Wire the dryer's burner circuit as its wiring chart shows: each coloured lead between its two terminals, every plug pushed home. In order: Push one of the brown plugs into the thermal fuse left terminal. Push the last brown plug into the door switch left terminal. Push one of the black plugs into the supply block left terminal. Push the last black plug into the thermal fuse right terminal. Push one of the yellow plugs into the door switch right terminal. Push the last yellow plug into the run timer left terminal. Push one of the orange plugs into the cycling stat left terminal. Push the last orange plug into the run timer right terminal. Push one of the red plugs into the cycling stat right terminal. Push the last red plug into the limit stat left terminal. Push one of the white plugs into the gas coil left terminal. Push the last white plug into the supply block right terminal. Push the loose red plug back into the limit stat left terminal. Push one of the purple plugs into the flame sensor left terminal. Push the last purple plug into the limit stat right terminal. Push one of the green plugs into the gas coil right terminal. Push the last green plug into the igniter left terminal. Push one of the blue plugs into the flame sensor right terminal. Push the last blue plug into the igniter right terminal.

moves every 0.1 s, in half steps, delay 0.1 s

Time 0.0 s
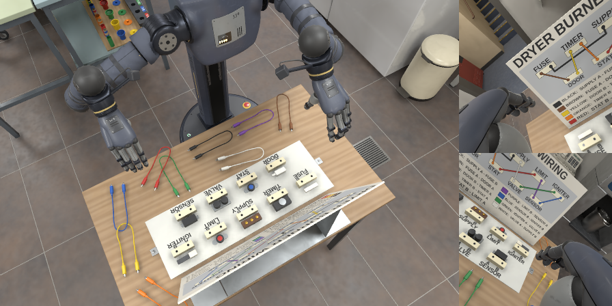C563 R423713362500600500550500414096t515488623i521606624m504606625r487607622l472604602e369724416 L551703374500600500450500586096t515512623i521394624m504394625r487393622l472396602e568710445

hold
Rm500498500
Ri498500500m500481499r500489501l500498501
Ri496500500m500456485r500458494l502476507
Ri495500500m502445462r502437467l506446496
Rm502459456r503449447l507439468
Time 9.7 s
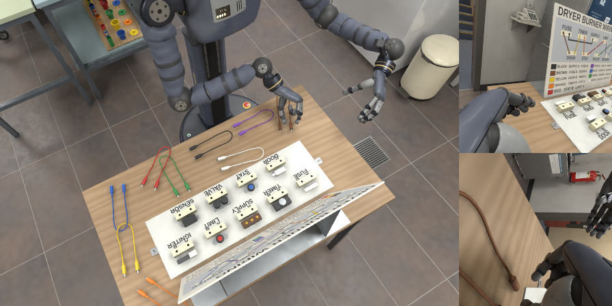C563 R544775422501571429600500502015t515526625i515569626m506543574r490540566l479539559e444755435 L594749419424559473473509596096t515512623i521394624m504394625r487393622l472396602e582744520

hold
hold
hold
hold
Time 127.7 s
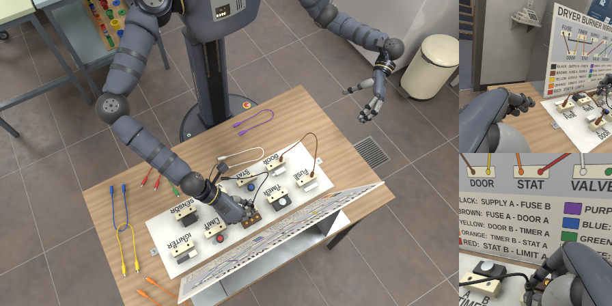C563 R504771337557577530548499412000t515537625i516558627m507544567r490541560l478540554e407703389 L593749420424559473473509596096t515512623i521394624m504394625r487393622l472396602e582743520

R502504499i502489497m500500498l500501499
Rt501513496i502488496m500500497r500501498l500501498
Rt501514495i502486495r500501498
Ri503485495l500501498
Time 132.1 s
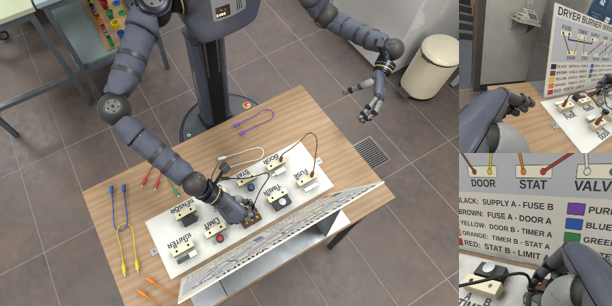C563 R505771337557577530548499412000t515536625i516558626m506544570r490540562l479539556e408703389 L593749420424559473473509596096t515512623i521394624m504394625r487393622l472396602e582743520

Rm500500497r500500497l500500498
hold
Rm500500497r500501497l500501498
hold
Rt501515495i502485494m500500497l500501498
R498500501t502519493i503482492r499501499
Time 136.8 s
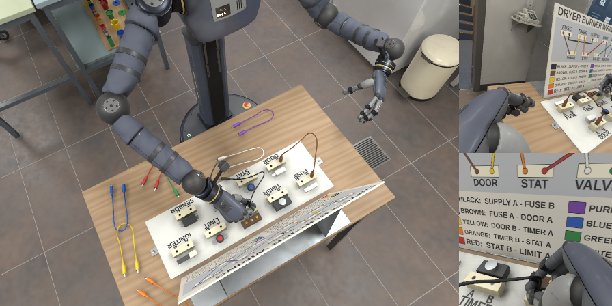C563 R505771339557577530548499412000t512541623i518549624m506545563r490543556l478542551e407703389 L594749420424559473473509596096t515512623i521394624m504394625r487393622l472396602e582743520

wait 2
Rt505512496i501492497m500499501r500500501l500500501
Rt504502499i499502500m500499505r500500503l501498503
Rt504491501i498512502m500499508r500498507l501497505
Rt504489501i498515502m500499509r500498508l500498504
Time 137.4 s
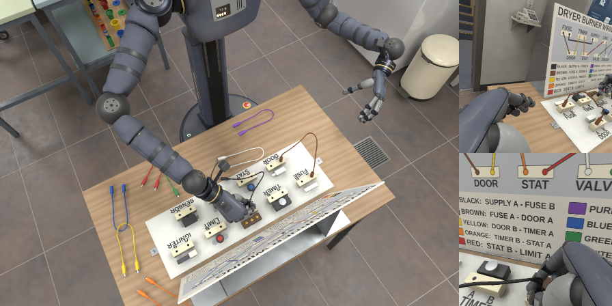C563 R505771339557577530548499412000t512540623i517550624m506544566r490543558l479541553e407703389 L594749420424559473473509596096t515512623i521394624m504394625r487393622l472396602e582743520

Ri498517502l500499503
Rt500495500i498511500r500499503
Ri499504500m500500501l500500502
Ri500499500r500500501
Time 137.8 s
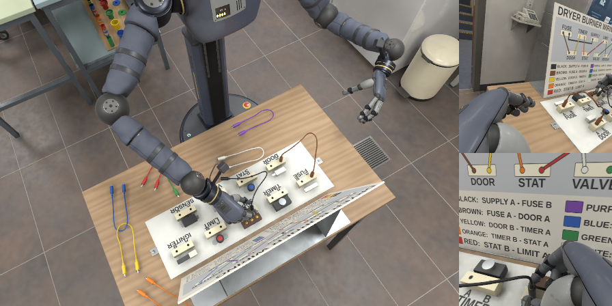C563 R504771338557577530547499412010t515530624i515567625m506543574r490540565l479539557e407703389 L593749419424559473473509596096t515512623i521394624m504394625r487393622l472396602e582743520

Ri500497500l500500502
hold
Rl501500502
Ri500499500
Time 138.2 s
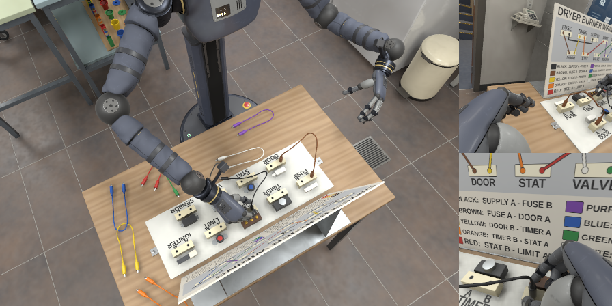C563 R504771338557577530547499412009t515530624i515565625m507543574r490540566l478539559e407703389 L593749419424559473473509596096t515512623i521394624m504394625r487393622l472396602e582743520

hold
R502502499
R500506496
hold
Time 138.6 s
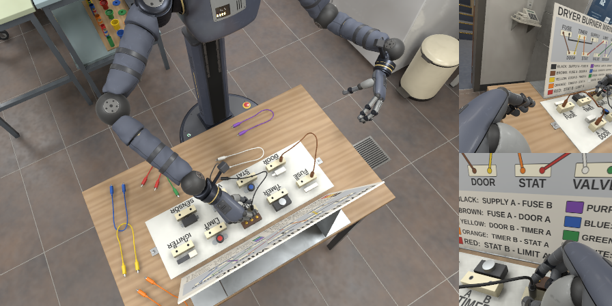C563 R504772338557577530548499412009t515530624i515565625m507543574r490541566l479539560e408703389 L594749420424559473473509596096t515512623i521394624m504394625r487393622l472396602e582743520

R499502498
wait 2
R500500500i500499500
Rt500504500i501495500
hold
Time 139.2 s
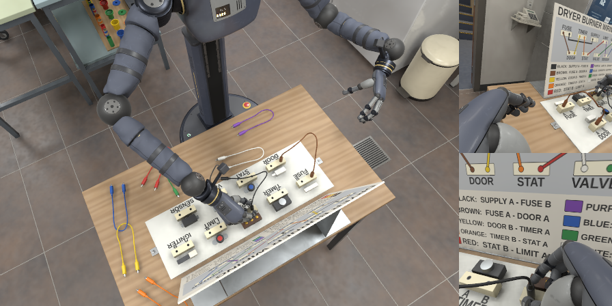C563 R504772337557577530548499412008t515530624i515563626m507543574r490541566l479539560e408704389 L593749420424559473473509596096t515512623i521394624m504394625r487393622l472396602e582743520

Ri501494500
Rt500503500i500495500
Rt500503500i500495500
Rt500504500i500499499
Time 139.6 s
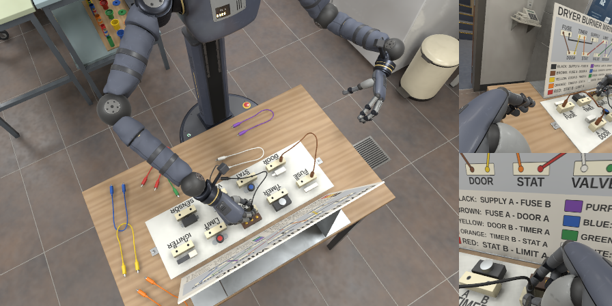C563 R504772337557577530547499412002t515534624i516558626m506543574r490541566l479539560e408704389 L593749420424559473473509596096t515512623i521394624m504394625r487393622l472396602e582743520

Rt500503499i501495498l500500499
Rt501507498i502491497m500500497r500500497l500500498
Rt501507497i502490497l500500497
Rt501507498m500500497r500500497l501500497
Rt501508498m500500497r500500497
Rm500500497r500500497l501501498
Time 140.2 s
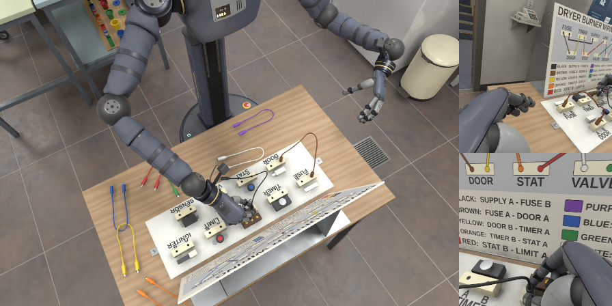C563 R504772337557577530547499412001t515535624i517557626m507544570r490540562l479539556e408704389 L593749419424559473473509596096t515512623i521394624m504394625r487393622l472396602e582743520

Rm500500497r500500497l500500498
R500500500t501512496i502486495m500500497r500500497l500500498
R500502500t501513496i502485495m500500497l500500498
R500506500t501514495m500500497r500501497l500501498
R502508499m500500497l500501498
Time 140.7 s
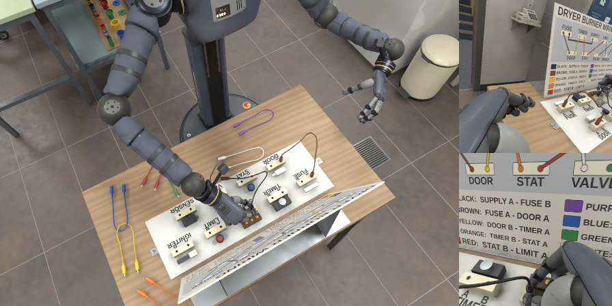C563 R504772337557577530547499412000t515535624i517556626m507544566r491540559l479540553e408704389 L593749420424559473473509596096t515512623i521394624m504394625r487393622l472396602e582743520

R502510499m500501498
Rm500501498r499501499l500501499
R500510500
hold
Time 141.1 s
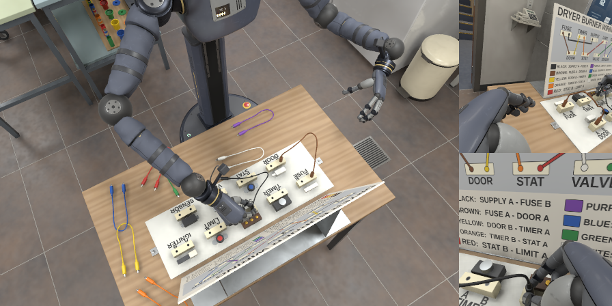C563 R504772337557577530547499412000t516535624i517556626m507545563r490542557l479541552e408705390 L593749420424559473473509596096t515512623i521394624m504394625r487393622l472396602e582743520

Rr500501499l500501499
hold
hold
R500506500
R500504500
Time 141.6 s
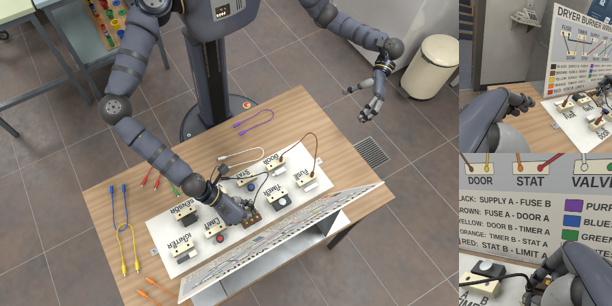C563 R504772337557577530547499412001t516535624i517556626m507545563r490543556l478542551e408705389 L593749420424559473473509596096t515512623i521394624m504394625r487393622l472396602e582743520

R500500500
R500496500
R500496500
R500496500
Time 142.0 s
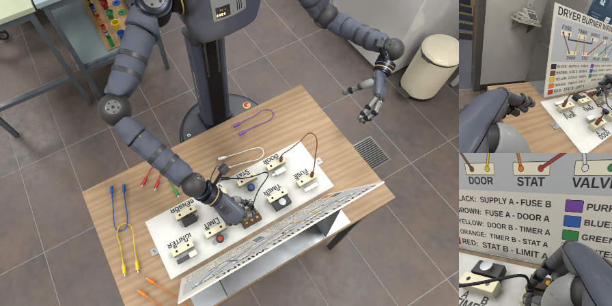C563 R504772337557577530548499412001t515535624i517556626m507545563r490543556l478542551e408704389 L593749419424559473473509596096t515512623i521394624m504394625r487393622l472396602e582743520

hold
hold
R500500500
R500502500
hold
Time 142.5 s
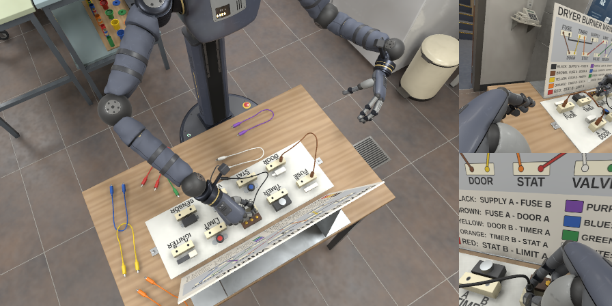C563 R504772337557577530547499412001t515535624i517556626m507545563r490543556l478542551e408704389 L593749420424559473473509596096t515512623i521394624m504394625r487393622l472396602e582743520

hold
R500502500t501510497i502489496
Rt500503499i500496499
Rt500499500i500501500
Rt500498500i500502500
Rt500497500i500503500
Rt500496500i500504500
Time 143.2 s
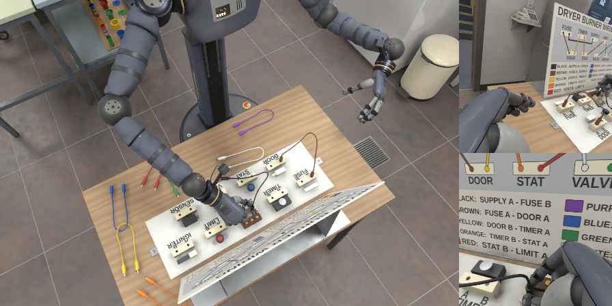C563 R504772337557577530548499412004t516532624i517559626m507545563r490543556l478542551e408704389 L593749420424559473473509596096t515512623i521394624m504394625r487393622l472396602e582743520

Rt500495500i499507499m500499505r500500503l500498504
Rt500498500i499505499m500499504r500499504l500499503
Rm500499508r500498507l501498506
Ri499501500r500499504l500499503
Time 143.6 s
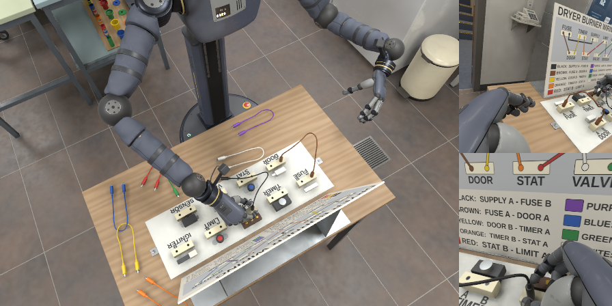C563 R504773337557577530548499412010t515529624i516565625m507544568r490541560l478540554e408704389 L593749420424559473473509596096t515512623i521394624m504394625r487393622l472396602e582743520

Rm500501504r500500504l500500503
Rm500500502r500500502l500500502
Rm499500502r500500502
Rr500500502
Rm500500502r500500502l500500501
Rr500499501
R500496500
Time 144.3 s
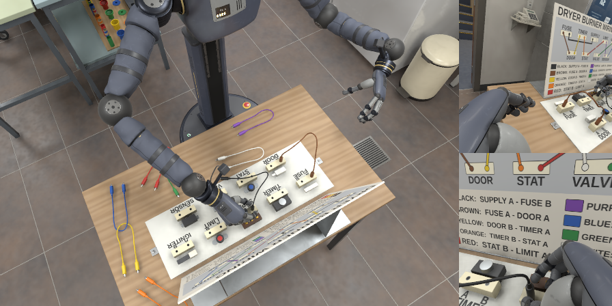C563 R504772337557577530548499412010t515529624i515565625m506543574r490541566l478540559e408704389 L593749420424559473473509596096t515512623i521394624m504394625r487393622l472396602e582743520

R500494500l501499501
hold
hold
hold
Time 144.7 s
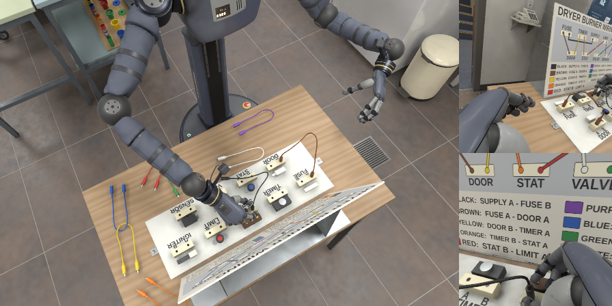C563 R504772337557577530547499412010t515529624i515565625m507543574r490540566l479539560e408704389 L593749419424559473473509596096t515512623i521394624m504394625r487393622l472396602e582743520

hold
R501502502
hold
R501500502
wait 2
Rt499503500i500497500
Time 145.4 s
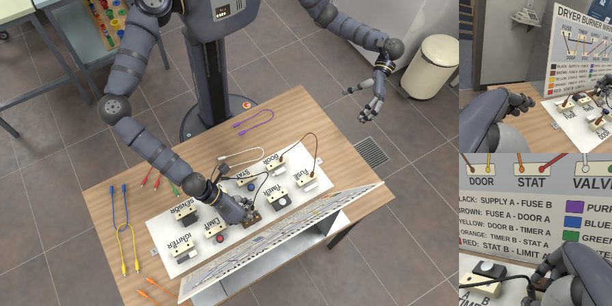C563 R505772337557577530548499412009t515530624i515565625m507543574r490540566l479539560e408704389 L593749420424559473473509596096t515512623i521394624m504394625r487393622l472396602e582743520

Rt499504500i500496500
Rt500504500i501496500
Rt500504500i500495500
Rt500503500i500496500
Rt500501500i500495500
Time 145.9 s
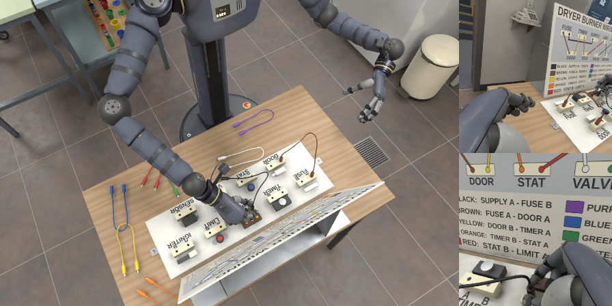C563 R505772337557577530548499412002t515534624i516559625m507543574r490540566l479539560e408704389 L593749420424559473473509596096t515512623i521394624m504394625r487393622l472396602e582743520

Rt500498500i501495500
Rt500502499i500498499
Rt501507498i501495498m500500498r500500499l500501499
Rt501511497i501494497m500500497r500500497l500500497
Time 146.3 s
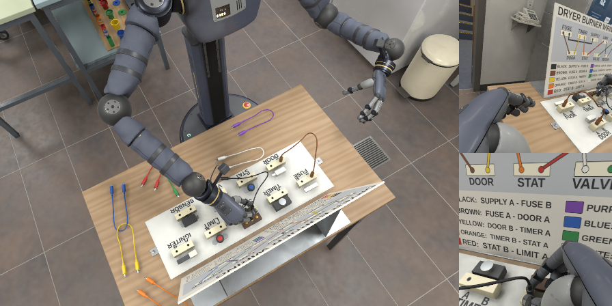C563 R505772337557577530547499412002t515533624i516557625m507543574r490540566l479539560e408704389 L593749419424559473473509596096t515512623i521394624m504394625r487393622l472396602e582743520

Rm500500497l501500497
Rt501509498m500500497r500500497l501500497
Rt501508498i501493498m500500497r500500497l501501497
Rm500500497
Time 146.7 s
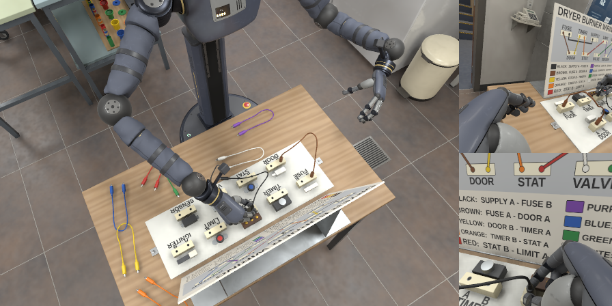C563 R505772337557577530548499412001t515535624i516557625m507544570r490540562l479539555e408704389 L593749420424559473473509596096t515512623i521394624m504394625r487393622l472396602e582743520

Rm500500497r500500497l500500498
Rm500500497r500500497l500500498
hold
R500500500t501510497i501491497m500500497r500501498l500501498
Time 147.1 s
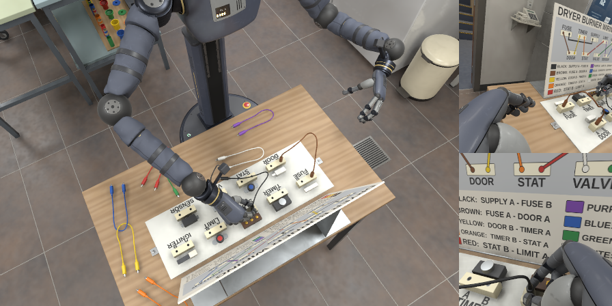C563 R505772337557577530548499412001t515535624i516557625m507544566r491540558l479540552e408704389 L593749420424559473473509596096t515512623i521394624m504394625r487393622l472396602e582743520

R500502500t502516494i503485494
R500504500t502518494i503484494m500501498
R501506502i503483493m500501498r499501499l500501499
R501508502
R501510502r499501499
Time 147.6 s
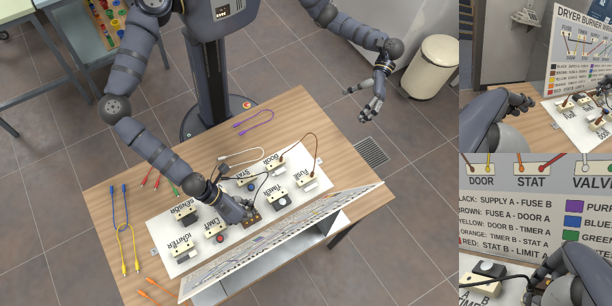C563 R505772337557577529547499412000t515536624i516557625m507545563r490541557l479541551e408704389 L593749420424559473473509596096t515512623i521394624m504394625r487393622l472396602e582743520

R499512503r500502499
hold
hold
hold
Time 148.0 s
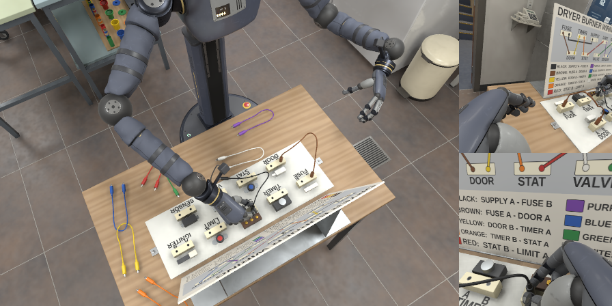C563 R505772337557577529547498412000t516536624i516557625m507545563r490543556l478542551e408705390 L593749420424559473473509596096t515512623i521394624m504394625r487393622l472396602e582743520

R498512501
R496514500
R496514502
hold
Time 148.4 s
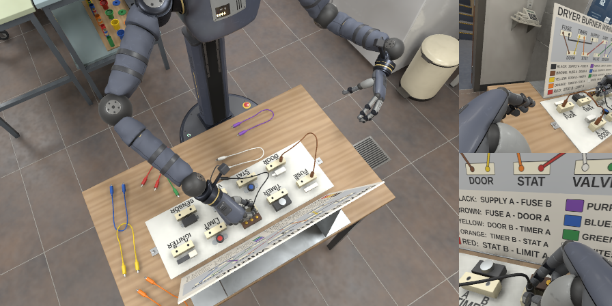C563 R504773337557576529547498412000t516536624i516557625m507545563r490543556l478542551e408705390 L593749420424559473473509596096t515512623i521394624m504394625r487393622l472396602e582743520

hold
R496510502
R497506504
R499504503
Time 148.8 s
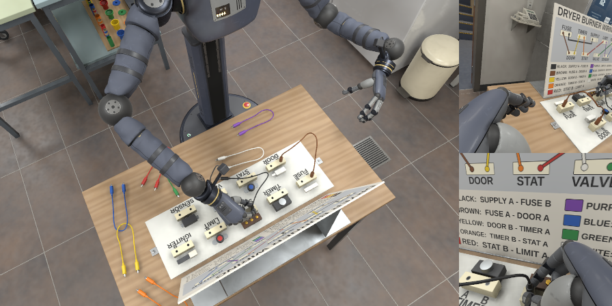C563 R504773337557577529547498412000t516536624i516557625m507545563r490543556l478542551e408705390 L593749420424559473473509596096t515512623i521394624m504394625r487393622l472396602e582743520

R499500503e499488494
R499496503
R498494501
R498494501
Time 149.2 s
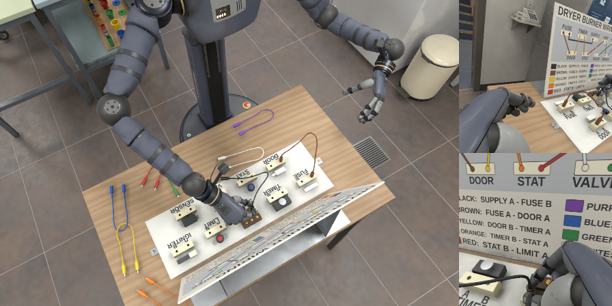C563 R504772337557577530548499412000t515536624i516557625m507545563r490543556l478542551e408703389 L594749419424559473473509596096t515512623i521394624m504394625r487393622l472396602e582744520

hold
hold
Rt500509497i501491497
Rt501500500i500499500
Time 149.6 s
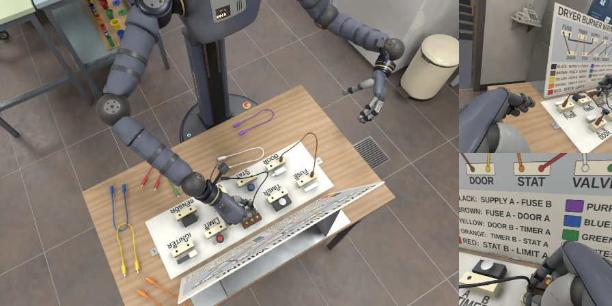C563 R504772337557577530548499412000t515535624i516557625m507545563r490543556l478542551e408703389 L594749419424559473473509596096t515512623i521394624m504394625r487393622l472396602e582744520

Rt500499500i500502500
R498496501t501497500i500503500
Rt501497500i500503500
Rt500495500i499505500m500500502r500499502l500499501
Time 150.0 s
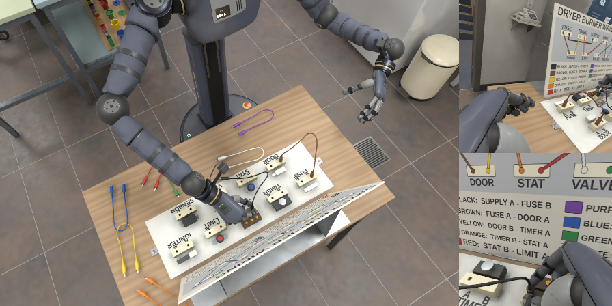C563 R504771337557577530547499412005t515533624i516560625m507545563r490543556l478542551e407703389 L593749420424559473473509596096t515512623i521394624m504394625r487393622l472396602e582744520

Rm500497504r500497503l501497503
Rm500500505r500498506l500498505
Rm500500504r500499504
Rm499500503r500500503l500500502
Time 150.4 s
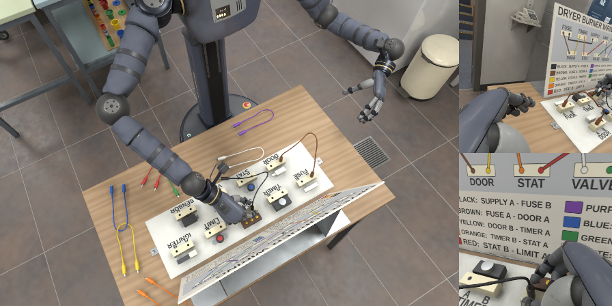C563 R504771337557577530547499412010t515529624i515565625m507544568r490540561l478539555e407703389 L593749419424559473473509596096t515512623i521394624m504394625r487393622l472396602e582744520

Rm499501504r500500502l501500502
Rr500500502
Rm500501503r500500502l500500502
Rm500500502r500500502l500500502
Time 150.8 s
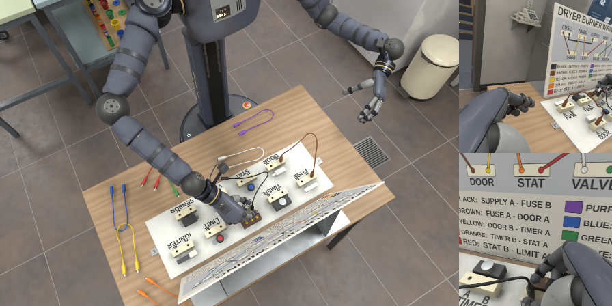C563 R504771337557577530548499412011t515529624i515565626m506544572r490540564l479539558e407703389 L593749420424559473473509596096t515512623i521394624m504394625r487393622l472396602e582744520

Rr500500502
R495492498t500501500m500500502r500500502l500500502
R487480495l500500501
R475466494498502505500m500499501
R467460500497506512500
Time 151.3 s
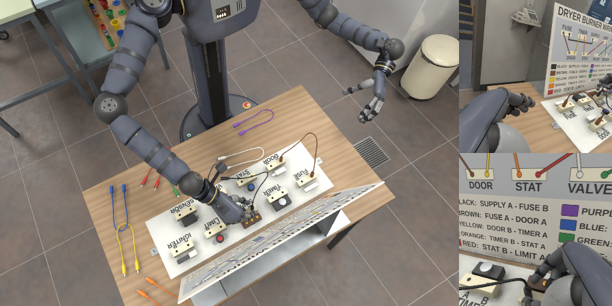C563 R501768337556578529547499412010t515529624i515565626m506544574r490540566l479539560e405699389 L593749419424559473473509596096t515512623i521394624m504394625r487393622l472396602e582744520

R465464510498508519500
R467476520497510521500e488414493
R469482524498510523500
R469480528497512526500
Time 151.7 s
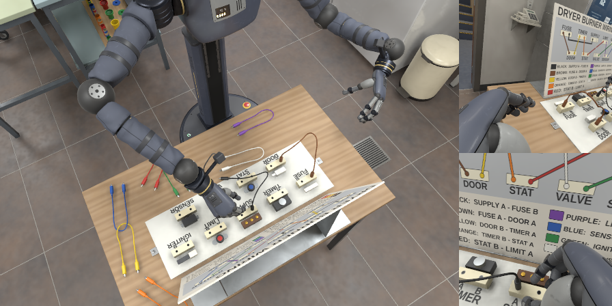C563 R493762341544587523540504408009t515530624i515564625m506543574r490540566l479539560e401682387 L594749420424559473473509596096t515512623i521394624m504394625r487393622l472396602e582743520

R467476529496514529500
R466472527494514529500
R468476526494514529500
R477490526497514530500e504482498 Le500502500
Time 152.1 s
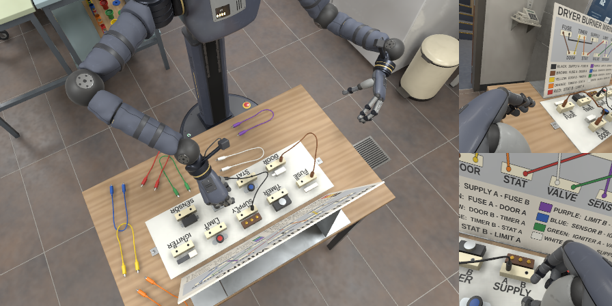C563 R486757346529594516530507405009t515530624i515564625m506543574r490540566l479539560e396678390 L593749420424559473473509596096t515512623i521394624m504394625r487393622l472396602e582743520

R489504528497514530500
R499514529497514530500
R503518530497514530500
R505520529495512531500
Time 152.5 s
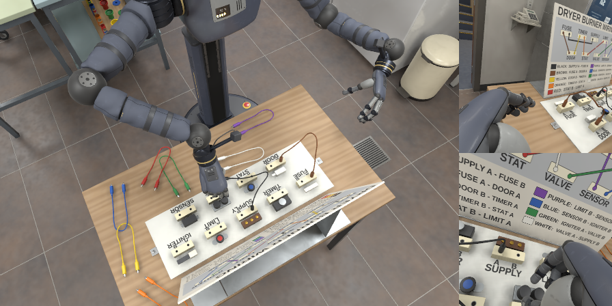C563 R484759351509599511517510402009t515530624i515564625m506543574r490540566l479539560e402676387 L593749419424559473473509596096t515512623i521394624m504394625r487393622l472396602e582743520

R503522530494512529500e560496478 Le500502500
R501522530496514529500
R503520530497514530500
R500520529497514530500
